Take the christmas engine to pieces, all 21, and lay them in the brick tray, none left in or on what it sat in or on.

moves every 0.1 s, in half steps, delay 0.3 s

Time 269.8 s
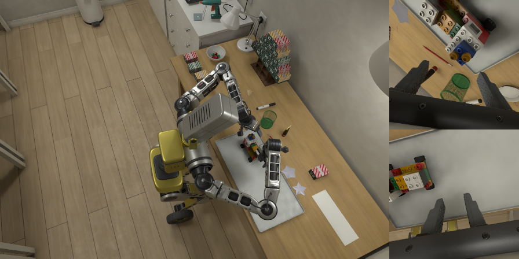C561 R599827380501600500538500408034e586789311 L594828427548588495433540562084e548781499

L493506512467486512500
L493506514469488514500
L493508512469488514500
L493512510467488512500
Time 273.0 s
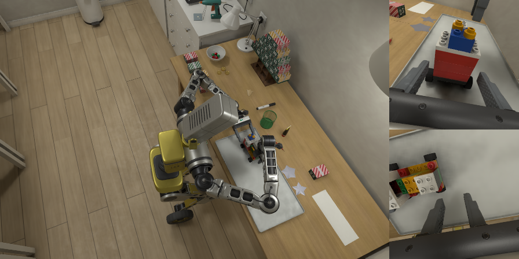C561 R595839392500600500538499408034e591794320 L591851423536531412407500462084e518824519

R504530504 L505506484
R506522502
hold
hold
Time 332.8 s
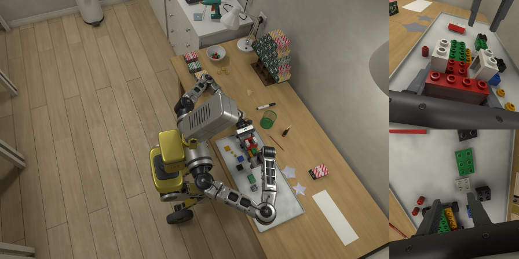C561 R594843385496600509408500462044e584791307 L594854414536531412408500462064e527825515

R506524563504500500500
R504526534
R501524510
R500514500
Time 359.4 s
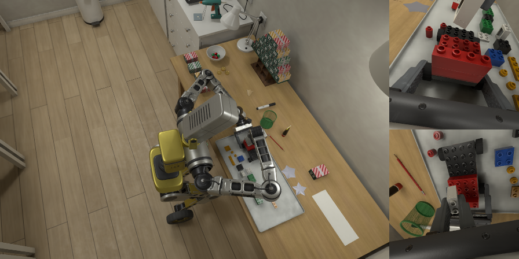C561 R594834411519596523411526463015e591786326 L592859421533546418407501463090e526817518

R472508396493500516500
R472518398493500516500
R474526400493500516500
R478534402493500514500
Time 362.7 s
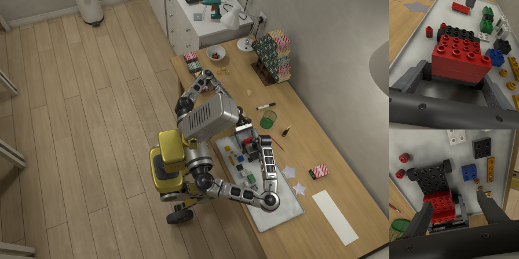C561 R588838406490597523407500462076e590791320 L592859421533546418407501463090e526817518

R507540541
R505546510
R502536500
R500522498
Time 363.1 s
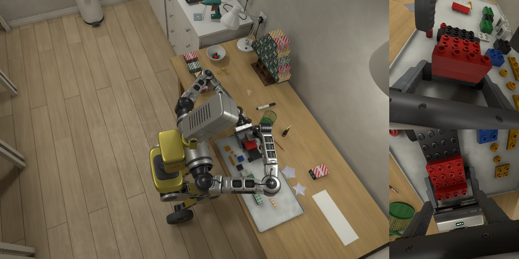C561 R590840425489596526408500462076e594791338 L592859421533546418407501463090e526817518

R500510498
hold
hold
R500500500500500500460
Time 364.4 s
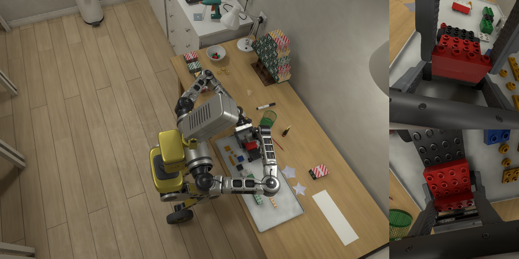C561 R590847425485596525408496462063e595795340 L592859421533546418407500463090e526817518

R502470500498500506500
R500480498
R502494498
hold
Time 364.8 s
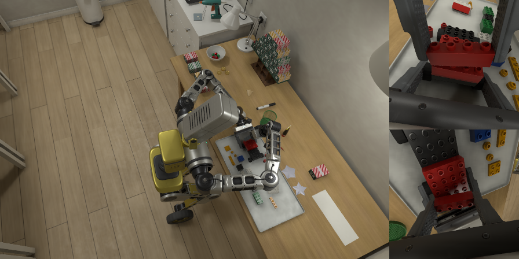C561 R591844426464592516411472463063e595797346 L592859421534546418407501463090e526817518

hold
R511492477
R523484451500500498500
R535486426502500494500
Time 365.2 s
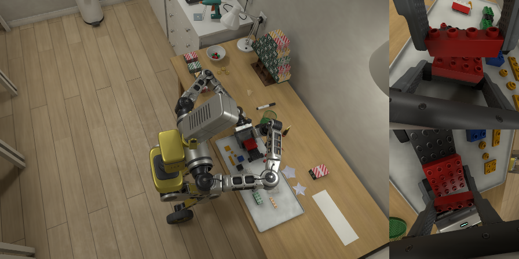C561 R591841425464592516411472463063e595796347 L592859421534546418407501463090e526817518

R542494410502500492500
R546500403502500492500
R546504403503500490500e479498413
R546508403503500490500
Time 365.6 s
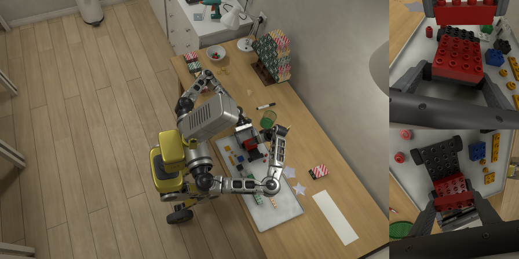C561 R597839413467593517410475463063e594795338 L592859421534546418407501463090e526817518

R546510403503500490500
R546512405503500490500
R546514405503500488500
R546516405503500488500
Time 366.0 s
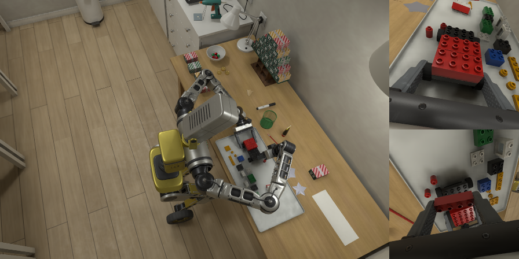C561 R608840389475595520409484463063e589796315 L592859421534546418407501463090e526817518

R546518407503500488500
R546522407503500490500
R544528407503500490500
R544534409502500492500e472508466
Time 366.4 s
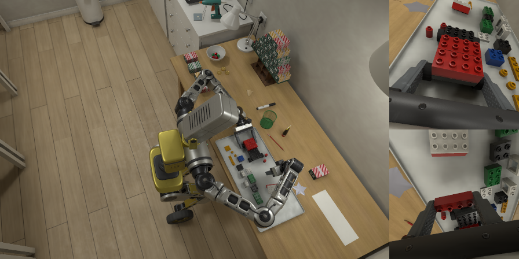C561 R617843371482596522408491462063e584798304 L592859421534546418407501463090e526817518

R543540415e479508477
R534546434500500498500e489512487
R521548457500500498500
R509540479
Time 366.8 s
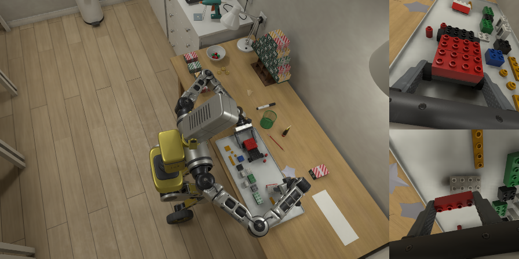C561 R627850351488596525407498462063e577801295 L592859421534546418407501463090e526817518

R504530494
R500516500
hold
R500500500500500498500
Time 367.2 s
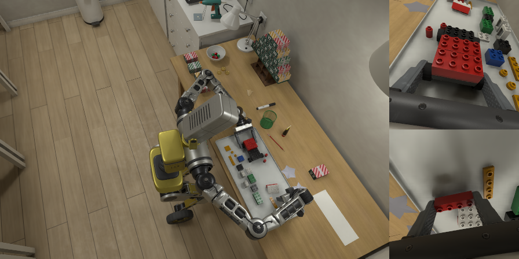C561 R631859343489596525407499462063e575804293 L592859421533546418407501463090e526817518

hold
hold
R500500502500500500514
R500500502500500500508
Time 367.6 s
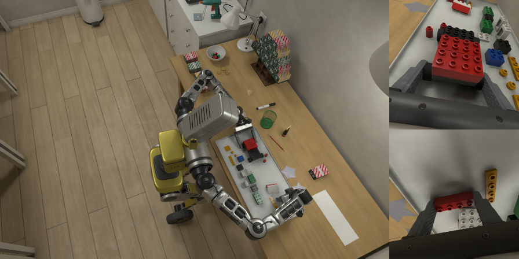C561 R631860343489596525407500462063e575804293 L592859421533546418407501463090e526817518

hold
hold
R498494500500500500505
R496472506
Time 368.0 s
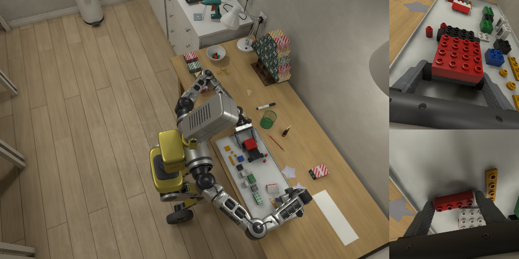C561 R631860343489596525407500462071e575804293 L592859421533546418407501463090e526817518

R491448517
R477444549
R461454580
R452468595
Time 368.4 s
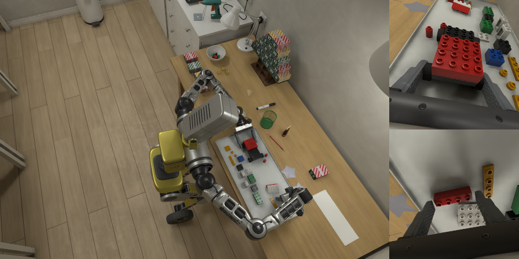C561 R630854345490596525407500462071e575803293 L592859421534546418407501463090e526817518

R450476597
R448484595502500500500e520486525
R446486595
R448490597
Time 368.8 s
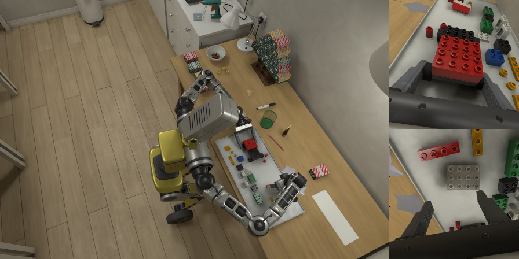C561 R622847361490596525407500462076e577801295 L592859421534546418407501463090e526817518

R450494599
R450498599502500500500
R452504599e532492564
R454510599e532496572
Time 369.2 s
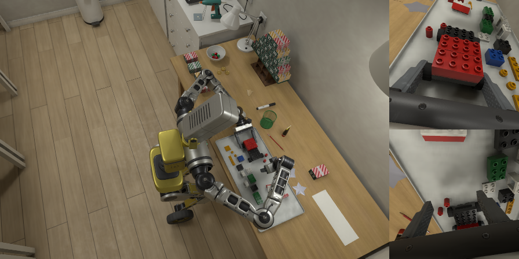C561 R610844382490596525407500462076e583798303 L592859421534546418407501463090e526817517

R452514597502500500500e527496574
R459518586
R470522564
R484526535
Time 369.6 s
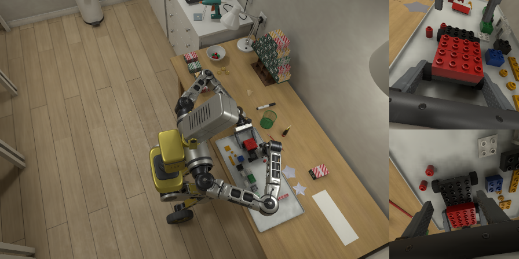C561 R600846404490596526407500462076e590797317 L592859421534546418407501463090e526817518

R493526512
R498516500
R500506498
hold
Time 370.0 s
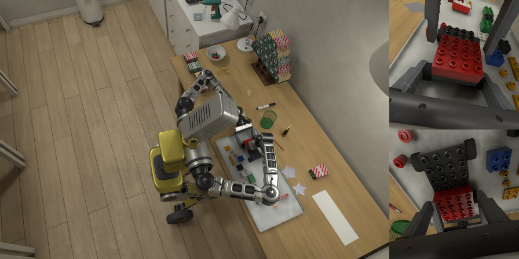C561 R594851415490596526407501462076e593798329 L592859421533546418407501463090e526817518

hold
R500500500500500500460
R500500500500500500460
R500500500500500500460
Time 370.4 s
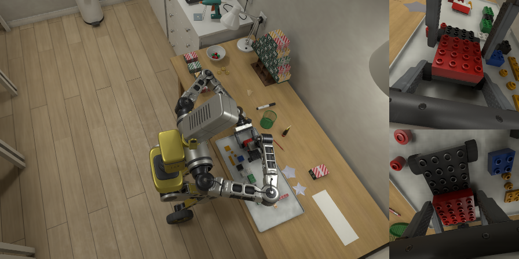C561 R594852415490596526407501462076e594799329 L592859421534546418407501463090e526817518

R500500500500500500490
R500498500502500498490
R498496500507500486490
R498492500512500471500 L500500500
R496490500514500463500
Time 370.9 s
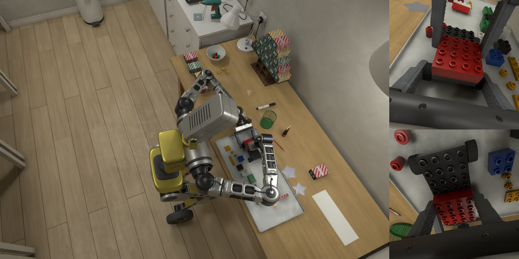C561 R594852415490596526407501462063e593799329 L592859421534546418407501463090e526817518

R494486498514500465500
R496468496509500481500
R500452496
R500466496
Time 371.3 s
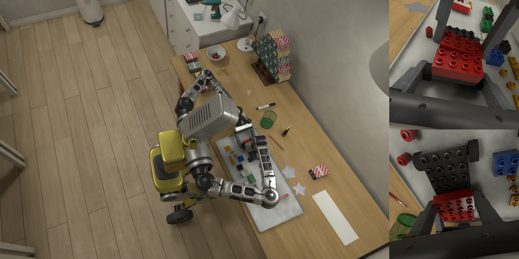C561 R594851415507594533409520463063e592798325 L592859421533546417407501463090e526818518

R500488498
hold
hold
R500500500
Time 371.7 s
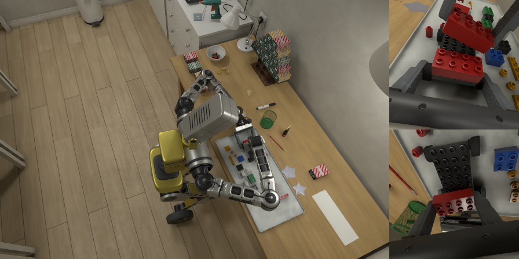C561 R593843414515592537411529464063e591794322 L592859421533546418407501463090e526817518

R501492492
R503476476
R507470448498500504500
R509476416496500506500
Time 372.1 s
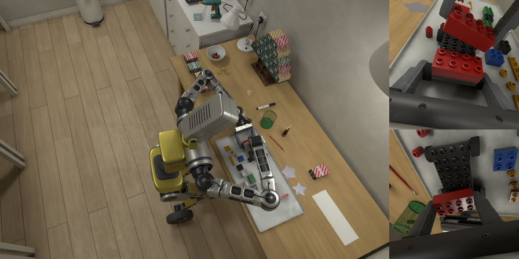C561 R593843414515592537411529464063e591794322 L592859421533546418407501463090e526817518

R513488397496500508500
R515496391495500512500e446506406
R515502391495500514500
R515502389493500512500
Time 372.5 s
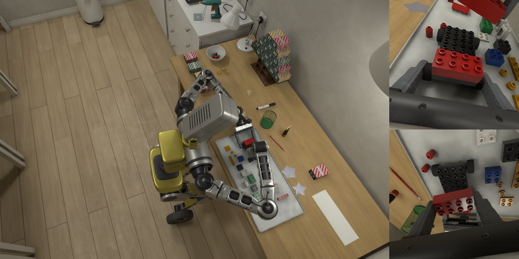C561 R595838400513593536410526464063e587793312 L592859421533546418407501463090e526817518

R515504389493500512500
R517508391493500512500
R517512391493500512500
R515514393493500512500
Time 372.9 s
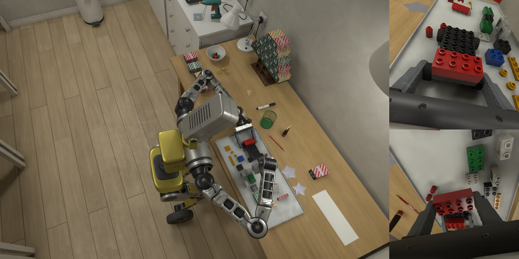C561 R598838376505595532409517463063e574796293 L592859421533546418407501463090e526817518

R511518392495500512500
R509522394495500512500
R511534396495500510500
R512548401496500506500
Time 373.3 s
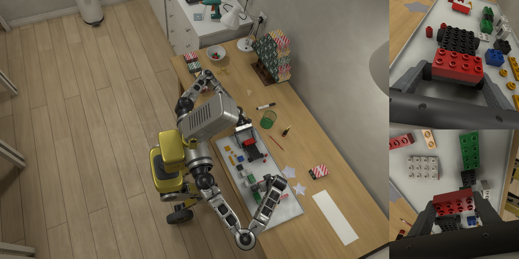C561 R601840353496596529408507463063e562799282 L592859421534546418407501463090e526817518

R509558422
R505562458498500502500
R503556484
R502542496
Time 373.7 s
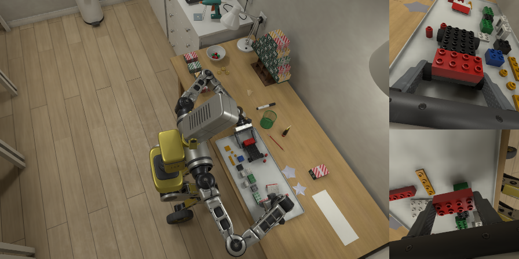C561 R604849331490596527407501463063e551802276 L592859421533546418407501463090e526817518

R502524500
hold
hold
hold
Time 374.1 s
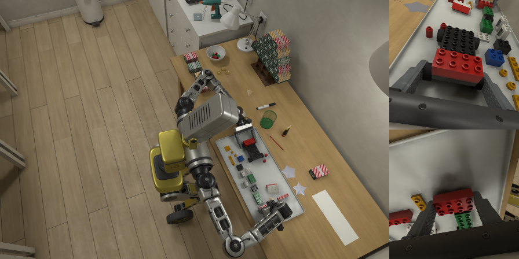C561 R604860327489596526407500462063e549803275 L592859421533546418407501463090e526817518

hold
R500500500500500500514
R500500500500500500508
hold
hold
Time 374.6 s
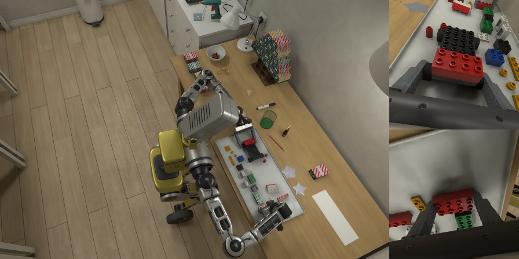C561 R604860327490596526407500463063e549803275 L592859421533546418407501463090e526817518

R500496500500500500505
R500472500
R500448506
R492446540
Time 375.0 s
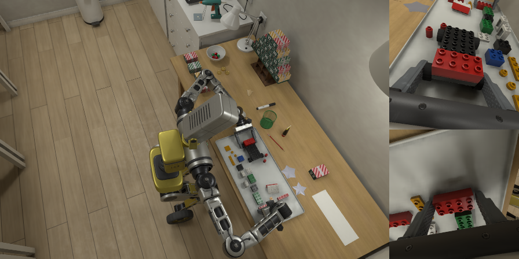C561 R604860327490596526407500463071e549803275 L592859421534546418407501463090e526817518

R487456577
R486468601502500502500e551486525 Le500500500
R487478609504500502500
R487482609
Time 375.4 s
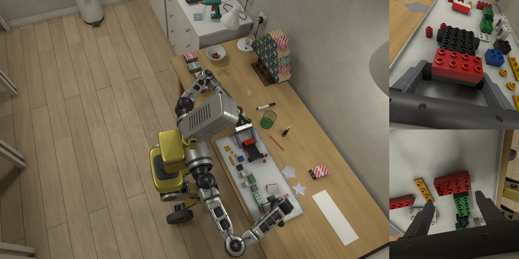C561 R603849336490596526407500463076e553802276 L592859421534546418407501463090e526817518

R485486609504498500500
R487488607504500500500
R487490605504500502500
R483490607504500502500e560484562
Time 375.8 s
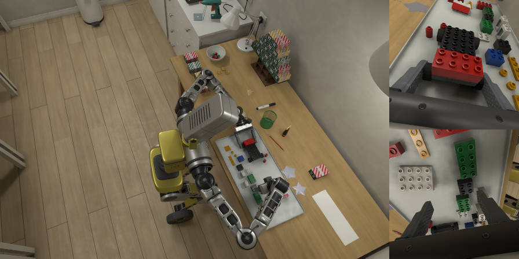C561 R600845356489596527407500462076e563800282 L592859421533546418407501463090e526817518

R479490607504500500500
R481490609504500500500
R487490609506500500500
R487494607
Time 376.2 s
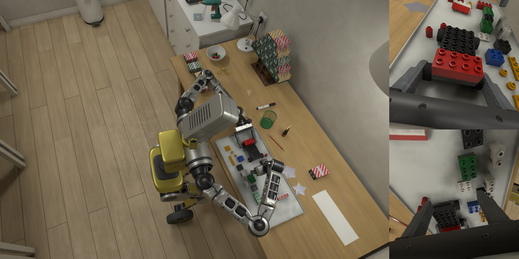C561 R597843380488595529407500462076e577798295 L592859420533546418407501463090e526817518

R485498605504500500500
R485504607e534492596
R486512603e526492596
R489530573
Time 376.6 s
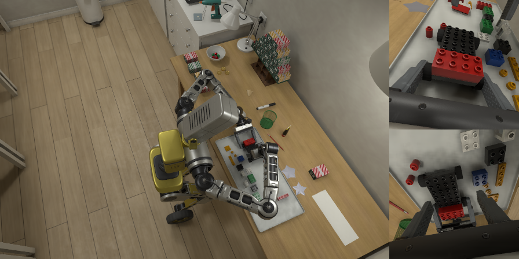C561 R593842404487594531407500462076e588796313 L592859421533546418407501463090e526817518

R496544538
R501542512
R502532502
R500518498
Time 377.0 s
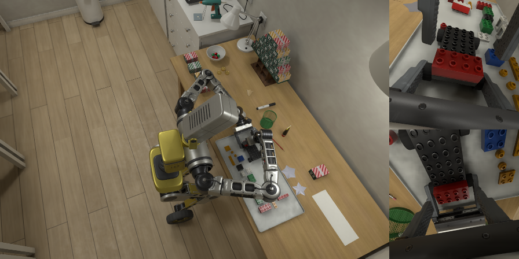C561 R591848423487594532407500462076e594796333 L592859421533546418407501463090e526817518

hold
hold
hold
R502498500500500500460
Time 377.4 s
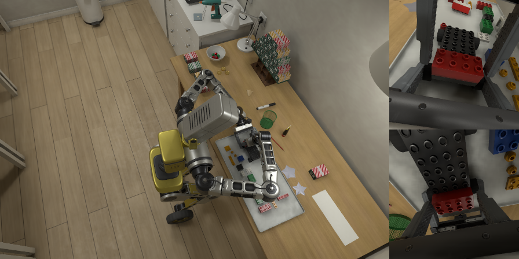C561 R591852423487594532407501462076e594799333 L592859421533546418407501463090e526817518

R502500500500500500460
R500500500500500500460
R498500500500500500490
R500496500498500508490
R502492500491500523490
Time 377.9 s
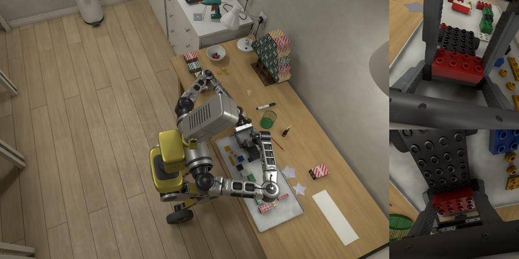C561 R591852423487594532407501462063e594799333 L592859421533546418407501463090e526817518

R504490500486500533500
R504488500486500537500
R504482500490500527500
R504472500495500512500
